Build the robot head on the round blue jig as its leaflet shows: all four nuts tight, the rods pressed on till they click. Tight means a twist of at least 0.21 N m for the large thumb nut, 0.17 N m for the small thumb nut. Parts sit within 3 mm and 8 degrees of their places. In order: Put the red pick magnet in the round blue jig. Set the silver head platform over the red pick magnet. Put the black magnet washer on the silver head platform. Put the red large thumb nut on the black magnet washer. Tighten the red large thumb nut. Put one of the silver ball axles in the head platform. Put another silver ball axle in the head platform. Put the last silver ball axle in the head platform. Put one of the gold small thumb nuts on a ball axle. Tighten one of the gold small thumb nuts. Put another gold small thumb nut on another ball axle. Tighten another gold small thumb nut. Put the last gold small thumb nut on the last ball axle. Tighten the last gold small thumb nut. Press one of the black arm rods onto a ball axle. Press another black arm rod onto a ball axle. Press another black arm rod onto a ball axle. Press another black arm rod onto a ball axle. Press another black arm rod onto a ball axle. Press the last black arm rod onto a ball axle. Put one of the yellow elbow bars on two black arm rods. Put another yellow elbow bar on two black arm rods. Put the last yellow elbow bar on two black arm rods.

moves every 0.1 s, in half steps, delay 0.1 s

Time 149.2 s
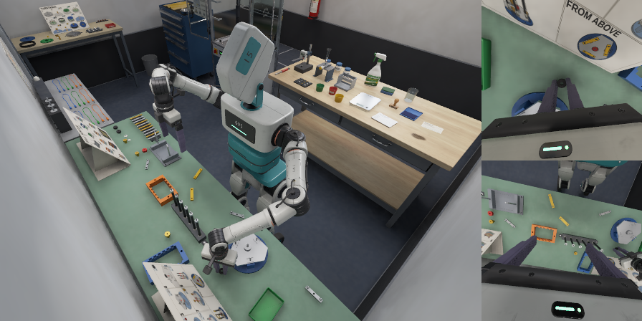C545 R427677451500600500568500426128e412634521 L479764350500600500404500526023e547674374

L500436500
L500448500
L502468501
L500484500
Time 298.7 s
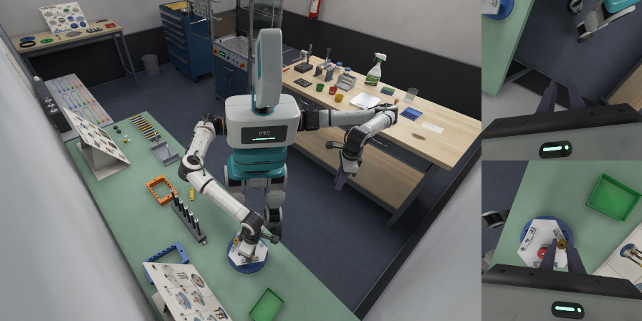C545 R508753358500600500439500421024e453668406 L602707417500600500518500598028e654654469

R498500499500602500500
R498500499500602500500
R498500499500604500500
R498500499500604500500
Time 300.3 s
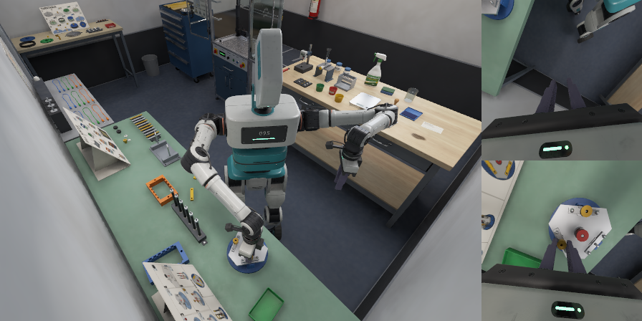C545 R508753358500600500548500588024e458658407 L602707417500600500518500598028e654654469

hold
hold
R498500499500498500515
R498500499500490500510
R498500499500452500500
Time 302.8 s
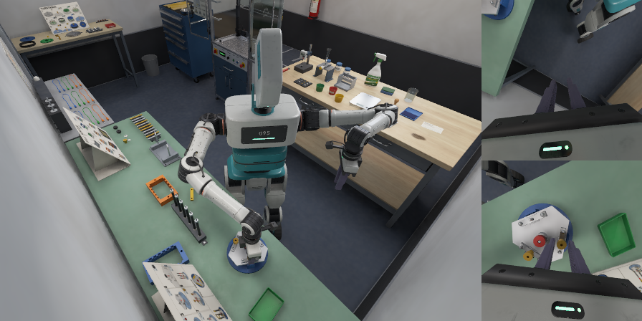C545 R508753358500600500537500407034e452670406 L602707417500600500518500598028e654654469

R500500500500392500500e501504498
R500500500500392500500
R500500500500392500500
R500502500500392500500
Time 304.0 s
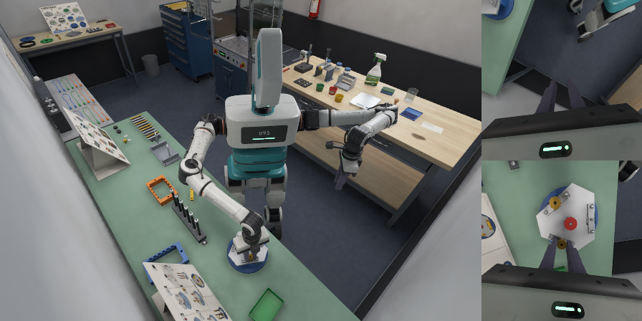C545 R508753358500600500598500520024e451672406 L602707417500600500518500598028e654654469

R500502500500610500500
R500502500500610500500
R500502500500608500500e506488499
R500502500500608500500
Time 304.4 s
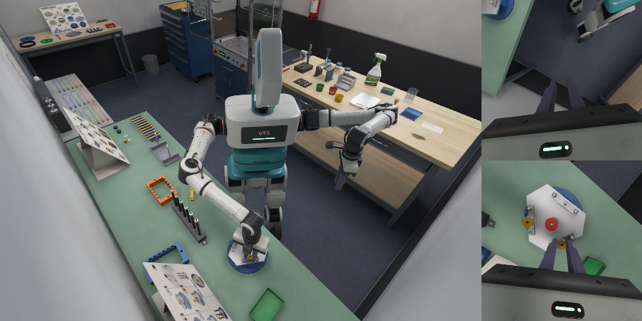C545 R508753358500600500575500434024e452671406 L602707417500600500518500598028e654654469

R500502500500608500500
R500502500500608500500
R500502500500608500500
R500502500500608500500
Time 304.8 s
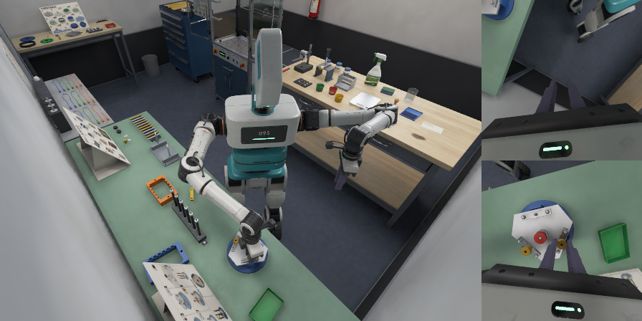C545 R508753358500600500513500401024e452669406 L602707417500600500518500598028e654654469

R500502500500608500500
R500502500500610500500e508488499
R500502500500610500500
R500502500500608500500
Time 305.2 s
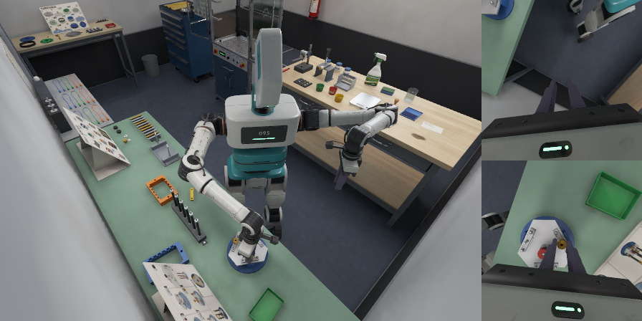C545 R508753358500600500436500423024e453667406 L602707417500600500518500598028e654654469

R498502499500608500500
R500502497500608500500
R500502497500608500500
R500502497500610500500
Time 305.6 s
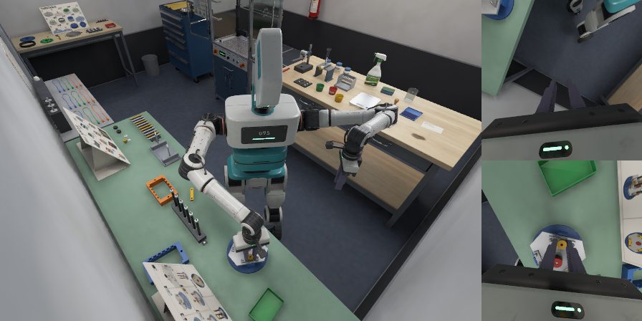C545 R508753358500600500400500494024e454666406 L602707417500600500518500598028e654654469

R498502499500610500500e506484502
R498502499500608500500
R498502499500608500500
R498502499500608500500
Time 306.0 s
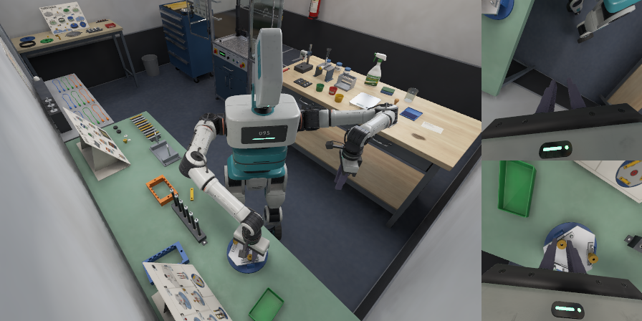C545 R508753358500600500428500569024e455663406 L602707417500600500518500598028e654654469

R498502499500608500500
R498502499500610500500
R498502499499610502500
R498502499499608502500
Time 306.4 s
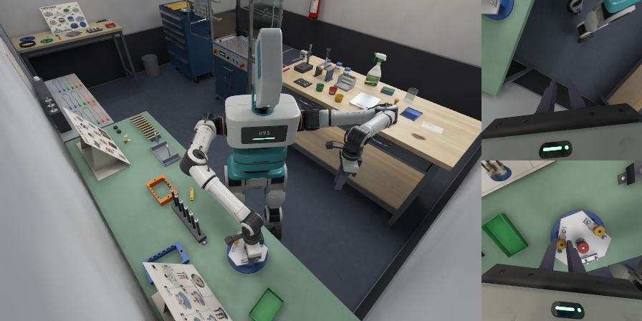C545 R508753358500600500502500600024e457661407 L602707417500600500518500598028e654654469

R498502499500600500500e513484502
R498502499500562500500
R498502499500522500500
hold
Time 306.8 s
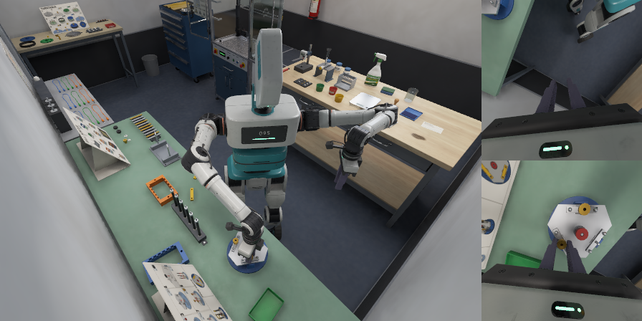C545 R508753358500600500548500588024e458658407 L602707417500600500518500598028e654654469

hold
R498502499500498500515
R498502499500490500510
R498502499500452500500
R498502499500412500500
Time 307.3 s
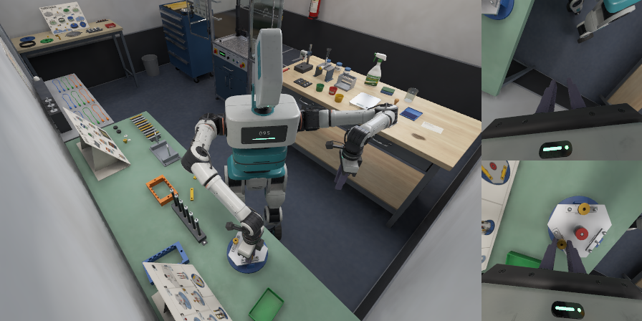C545 R508753358500600500542500591032e458659407 L602707417500600500518500598028e654654469

R500500500500394500500
R502498501500392500500
R502500501500392500500
R500500500500392500500
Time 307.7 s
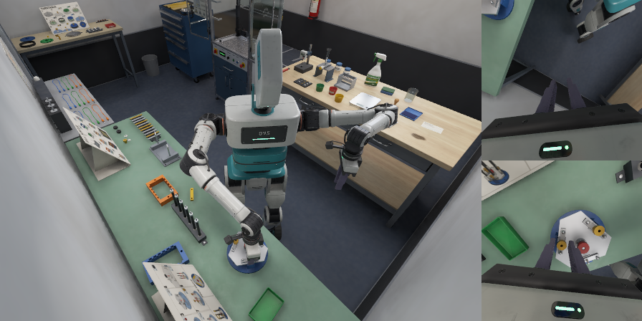C545 R508753358500600500456500590034e456662406 L602707417500600500518500598028e654654469

R500500500500392500500
R501500498498392499500
R500500500498392499500
R500500500500392500500
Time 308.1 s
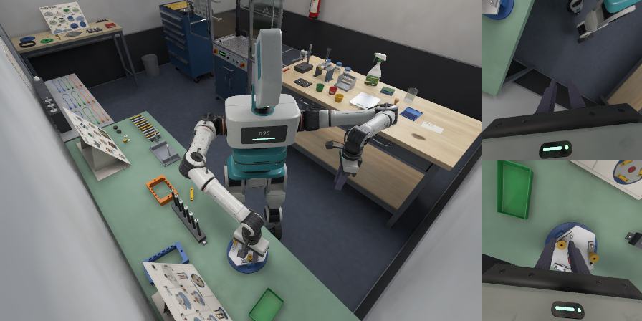C545 R508753358500600500408500539034e454665406 L602707417500600500518500598028e654654469

R500500500500392500500e498506499
R500500500500392500500
R500500500500392500500
R500500500500392500500
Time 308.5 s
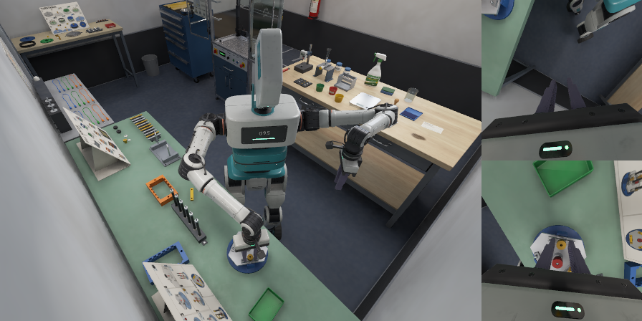C545 R508753358500600500409500459034e453667406 L602707417500600500518500598028e654654469

R500502500500392500500
R500500500500392500500
R500500500500392500500
R500500500500392500500
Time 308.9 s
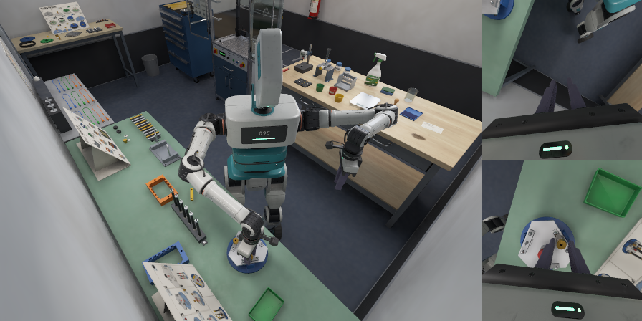C545 R508753358500600500477500403034e452669406 L602707417500600500518500598028e654654469

R500500500500392500500e500500500
R500500500500392500500
R500500500500392500500
R500500500500392500500
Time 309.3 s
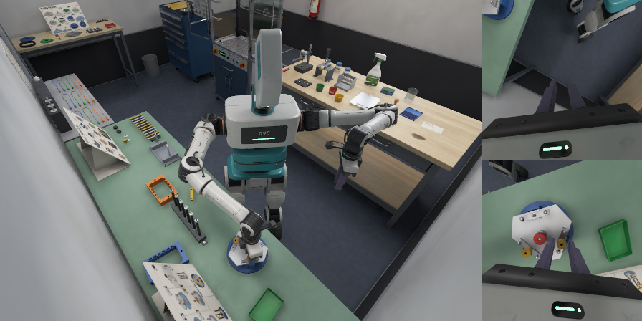C545 R508753358500600500547500412034e452670406 L602707417500600500518500598028e654654469

R500500500500392500500
R500500500502392501500
R500502500502392501500
R502500501500390500500
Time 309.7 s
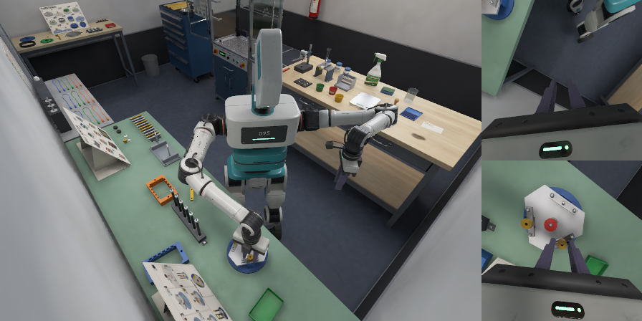C545 R508753358500600500597500474034e452672406 L602707417500600500518500598028e654654469

R500500500500390500500
R500500500500400500466
R500500500500438500500e499494502
R500500500500484500500
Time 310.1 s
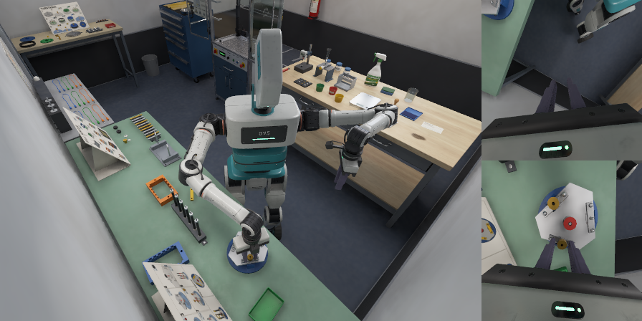C545 R508753358500600500588500547034e451673406 L602707417500600500518500598028e654654469

R500500500500540500500
R500502500500586500500
R498502499500606500500
R498502499500608500500
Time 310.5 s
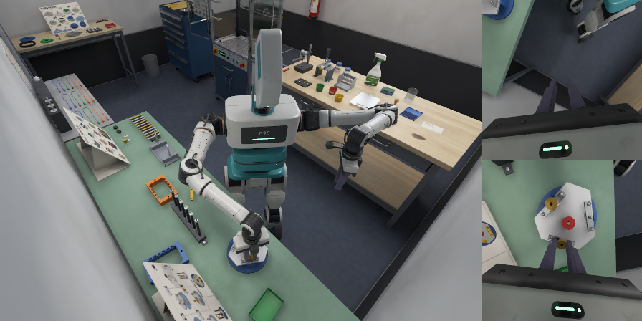C545 R508753358500600500599500510024e452672406 L602707417500600500518500598028e654654469

R498502499500608500500
R500502500500610500500
R500502500500610500500
R500502500500608500500e502488501
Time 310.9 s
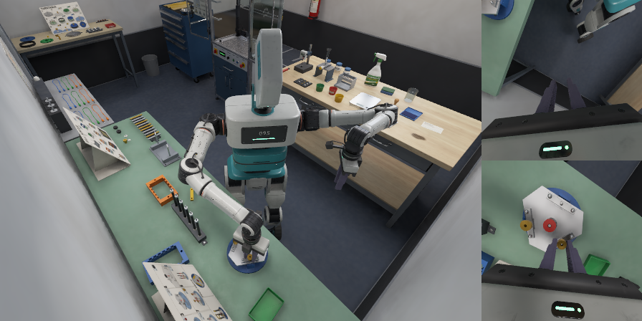C545 R508753358500600500575500434024e452671406 L602707417500600500518500598028e654654469

R500502500500608500500
R500502500500608500500
R498502499500608500500
R500502500502610501500
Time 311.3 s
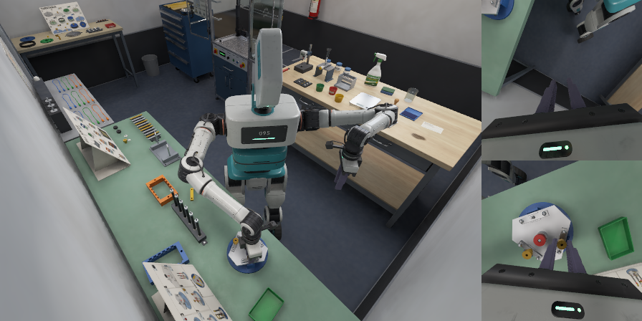C545 R508753358500600500503500400024e452669406 L602707417500600500518500598028e654654469

R500502500502610501500
R498502499500608500500
R498502499500608500500e503484502
R498502499500608500500
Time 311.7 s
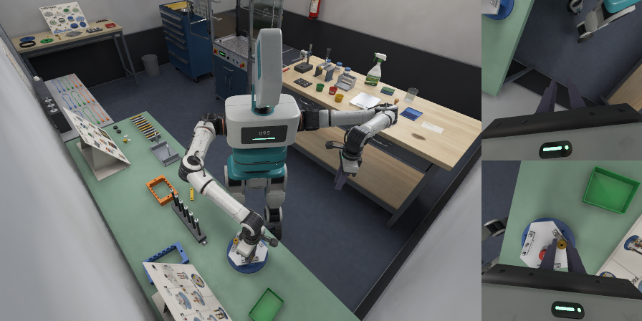C545 R508753358500600500429500430024e453667406 L602707417500600500518500598028e654654469

R498502499500608500500
R498502499500610500500
R498502499500610500500
R498502499500608500500
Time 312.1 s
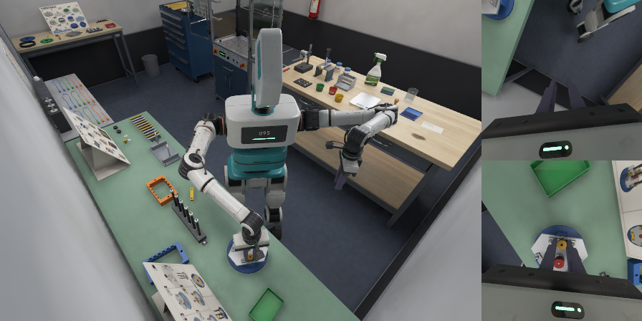C545 R508753358500600500400500505024e454665406 L602707417500600500518500598028e654654469

R498502499500608500500
R498502499500608500500
R498502499500608500500
R498502499500610500500
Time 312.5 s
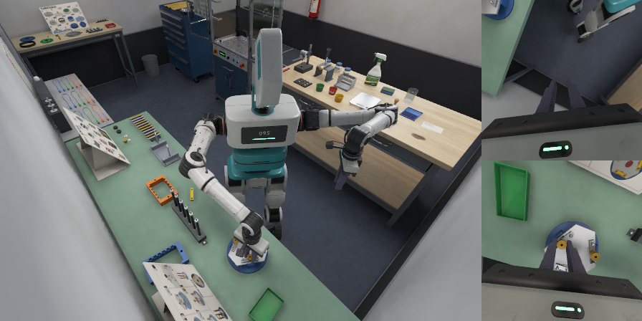C545 R508753358500600500435500576024e455663406 L602707417500600500518500598028e654654469

R498502499500610500500e512484501
R498502499500608500500
R498502499500608500500
R498502499502602501500
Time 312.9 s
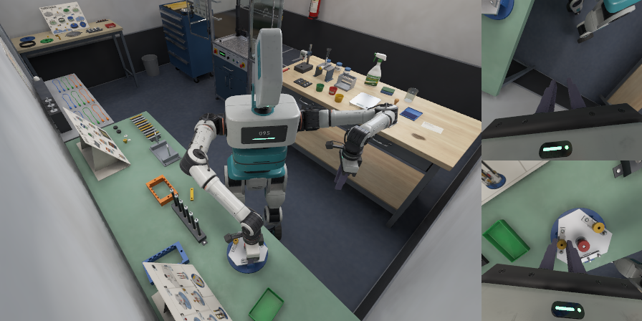C545 R508753358500600500512500599024e457660407 L602707417500600500518500598028e654654469

R498502499502564501500
hold
hold
hold
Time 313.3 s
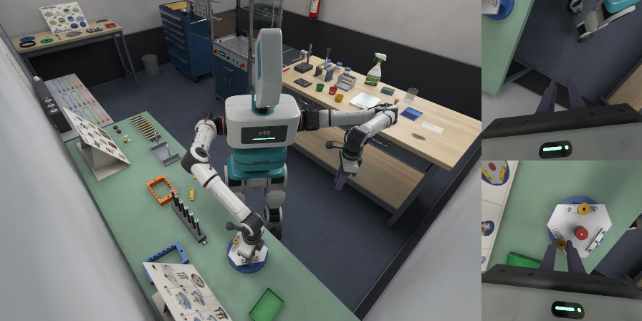C545 R508753358500600500549500587024e458659407 L602707417500600500518500598028e654654469

R498502499500498500515
R498502499500490500510
R498502499500454500500
R498502499500416500500
R502500501500400500500
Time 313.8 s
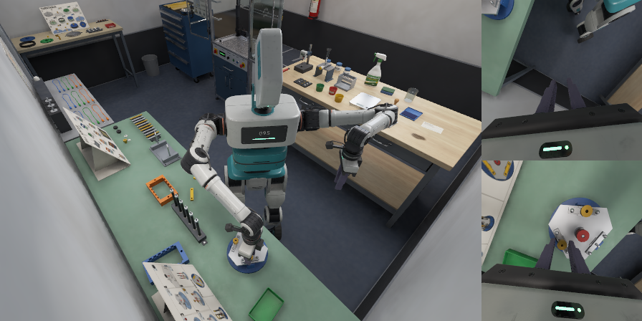C545 R508754358500600500527500596039e457661407 L602707417500600500518500598028e654654469

R502500501500396500500
R502498501500396500500
R500500500500398500500
R500500500500398500500
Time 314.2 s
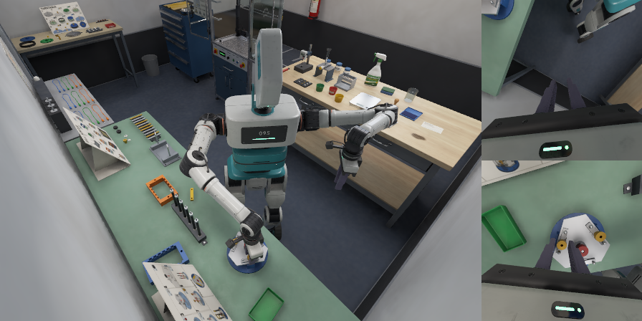C545 R508753358500600500443500582034e455664406 L602707417500600500518500598028e654654469

R500500500498396499500
R500500500498396499500e496502499
R500500500500396500500
R501500498500396500500
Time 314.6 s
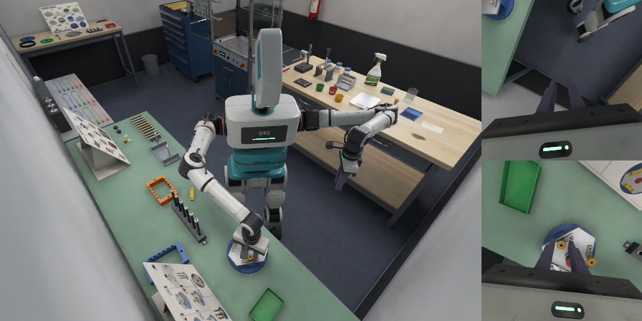C545 R508753358500600500404500527034e454665406 L602707417500600500518500598028e654654469

R500502500500398500500
R500500500500398500500
R500500500500396500500
R500500500500396500500
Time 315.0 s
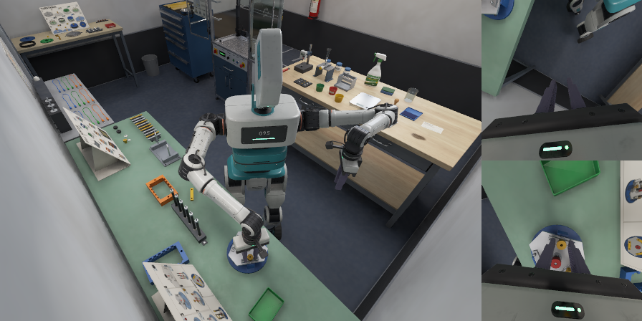C545 R508753358500600500412500452034e453668406 L602707417500600500518500598028e654654469

R500500500500398500500
R500500500500398500500
R500500500500396500500
R500500500500396500500
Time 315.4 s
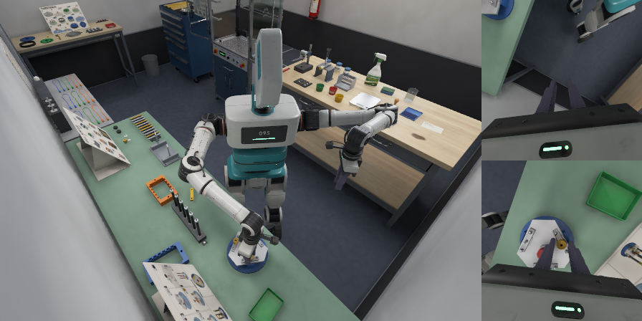C545 R508753358500600500482500402034e452670406 L602707417500600500518500598028e654654469

R500500500500398500500e501502498
R500500500500398500500
R500500500500396500500
R500502500500396500500
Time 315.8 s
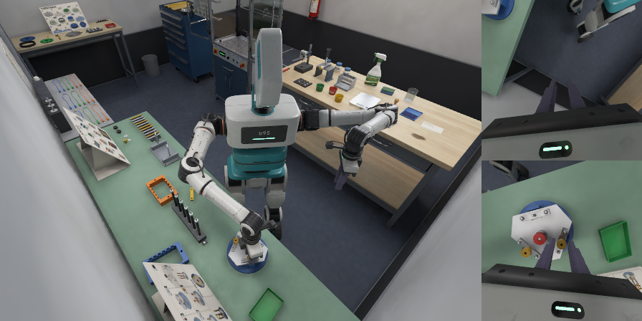C545 R508753358500600500548500412034e452671406 L602707417500600500518500598028e654654469

R500500500500404500467
R500500500500440500500
R500500500500484500500
R500500500502538501500
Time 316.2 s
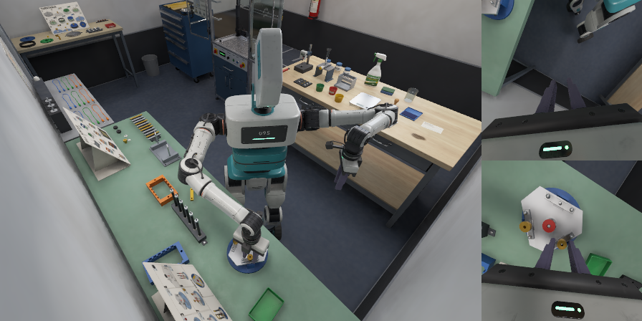C545 R508754358500600500587500451034e451672406 L602707417500600500518500598028e654654469

R500500500500580500500
R500500500500600500500e502488501
R500500500500602500500
R500500500500602500500
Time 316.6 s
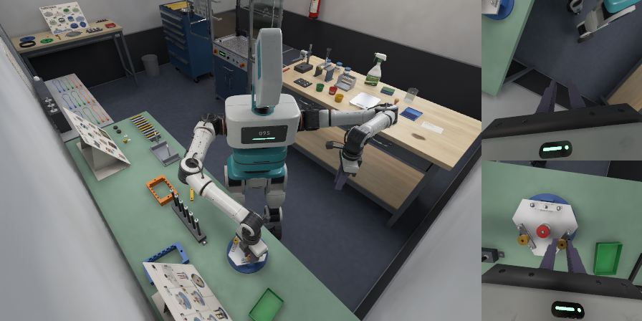C545 R508754358500600500545500411023e452670406 L602707417500600500518500598028e654654469

R500500500500602500500
R500500500500602500500
R500500500500600500500
R500498500500600500500
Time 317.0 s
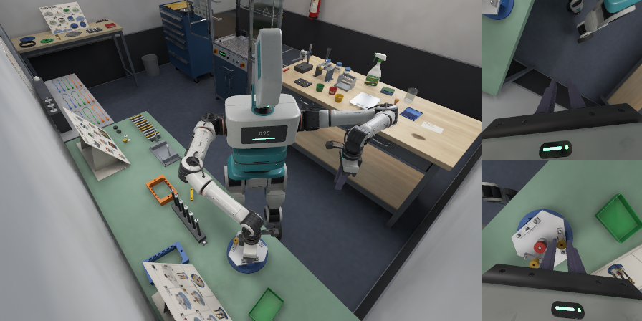C545 R508754358500600500461500408023e452669406 L602707417500600500518500598028e654654469

R501498498500602500500e508490499
R501498498500602500500
R500498497500602500500
R500498497500602500500
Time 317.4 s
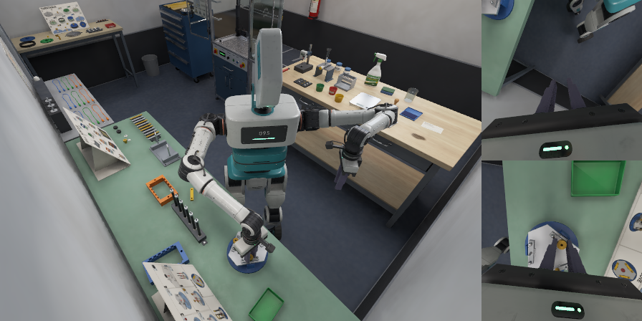C545 R508754358500600500412500452023e453667406 L602707417500600500518500598028e654654469

R500498497500602500500
R500498497500602500500e506484502
R498498499500602500500
R498498499500604500500
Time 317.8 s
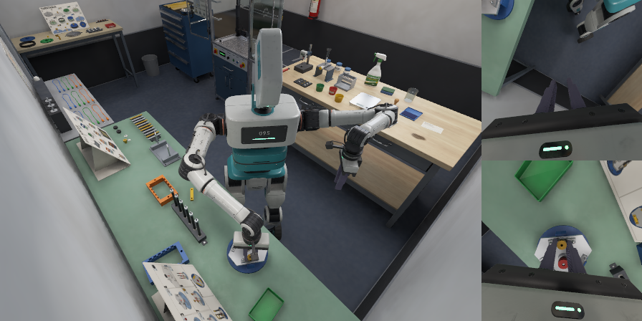C545 R508754358500600500403500525024e454665406 L602707417500600500518500598028e654654469

R500500500500598500500
R500500500499562502500
hold
hold
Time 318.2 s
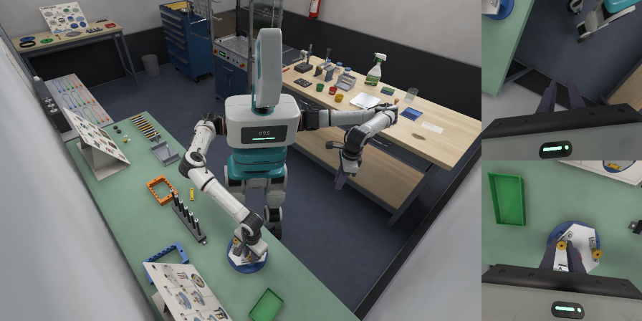C545 R508754358500600499431500572024e455664406 L602707417500600500518500598028e654654469

hold
R502500501501502498515
R502500501501502498513
hold
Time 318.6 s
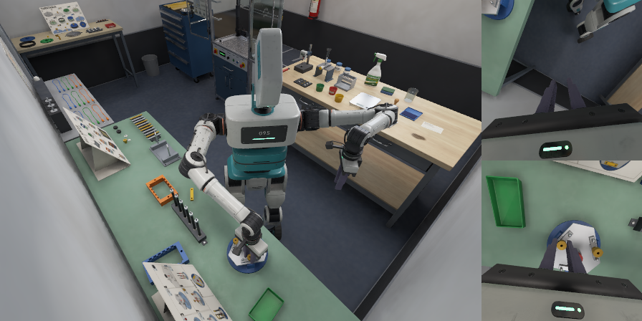C545 R508754358500600500431500573032e455664406 L602707417500600500518500598028e654654469

hold
hold
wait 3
R497474500 L494512478500498500509
R494446505 L486526455500496500500
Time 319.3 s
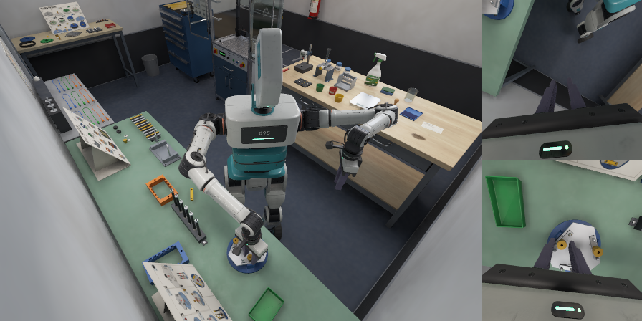C545 R508752358500600500432500573037e454663406 L602708415500600500517500599028e653654468

R475426521 L478538435500494500500
R452424542 L474546420500492500500
R433428558 L470552409498488499500
R423436568e413446548 L469554403497488500500
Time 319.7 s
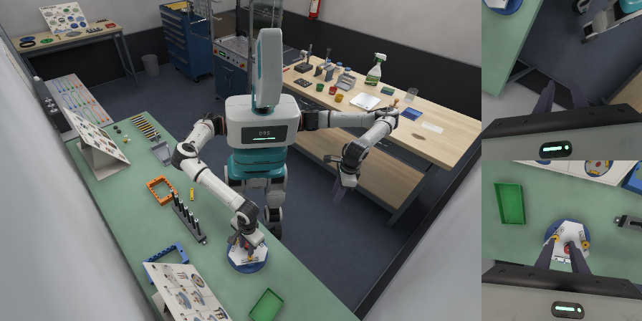C545 R499736366501600499432501573037e441652412 L596718399500600501511499599037e646652454

R418442572e410456556 L468556400497486500500
R418446576503498502500 L468556400497486500500
R415450577 L468554400497486500500
R415450577 L469554403497488500500e433522432
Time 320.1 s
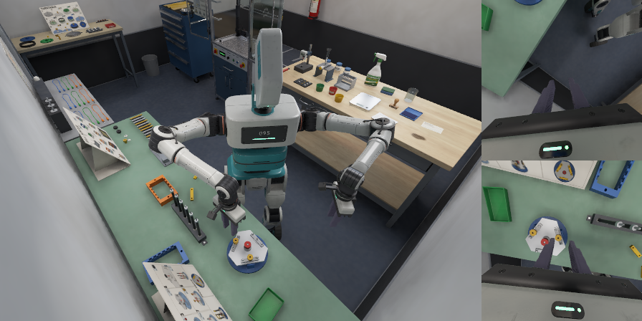C545 R483725380500600499431501572037e420644426 L591729380500600501502499600037e634656437

R416450575 L472550413497490500500e435520443
R419450574 L476542424497492500500
R425456569 L482532440497494500500
R435462559 L487524456497496500500
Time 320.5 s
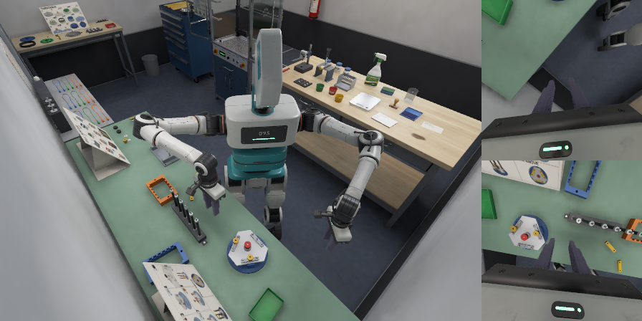C545 R466714396500600499431501572037e403646443 L585739362500600501495499600037e620661425

R449470547 L493512475
R463478535502498501500 L497504490
R479488519
R493496507
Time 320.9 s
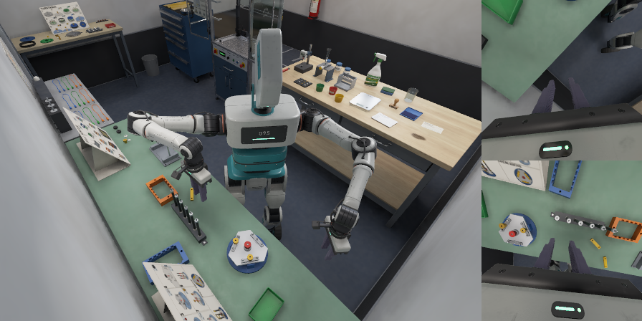C545 R456708405501600499431501572037e397650452 L584741358500600500493500600037e617663424

hold
hold
B500500499
B496500495
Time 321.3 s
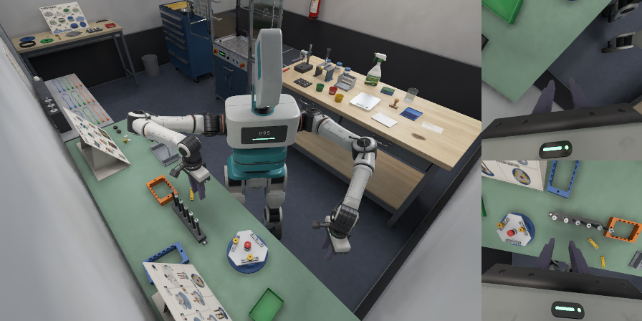C545 R455708405500600500431500572037e397650452 L584741358500600500493500600037e617663424

B490500486
B483500476
R496498505 B476501467
L497498500 B469501458
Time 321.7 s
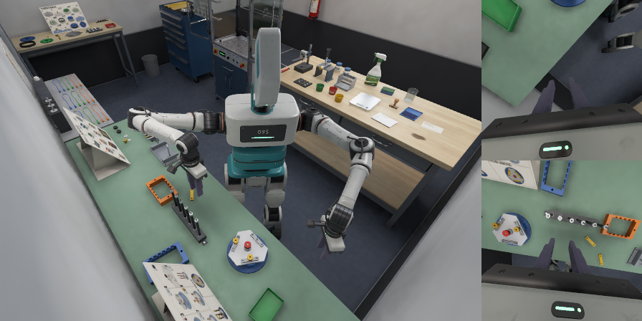C545 R450708414500600500434500576037e393650467 L576741360500600500499500600037e612663424

B463502449
B458502442
R499500502500502500500 L499498502 B454503436
B450503430
